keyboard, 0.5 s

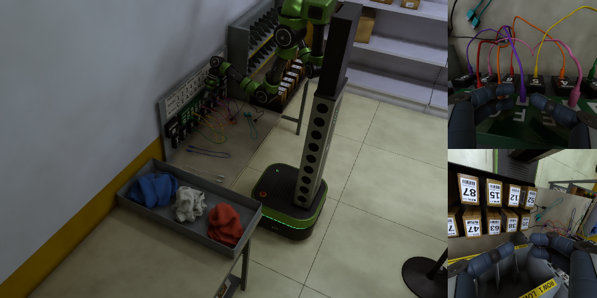R 379 1176 2218, -31 88 -36, -20 -43 -88, 22, tips 0 -20 130, 12 18 131, -12 19 130. L -67 1281 1892, -1 98 18, -57 15 -81, 22, tips 0 20 129, 12 -19 131, -12 -19 130. Base. Camera 1490, 1 67 74, 100 -1 0

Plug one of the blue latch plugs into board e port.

R> x1 L> a42 r24 s106 i1 q9 j7 x9 thumb 0 -4 -2 index 0 5 -1 middle 0 3 -1
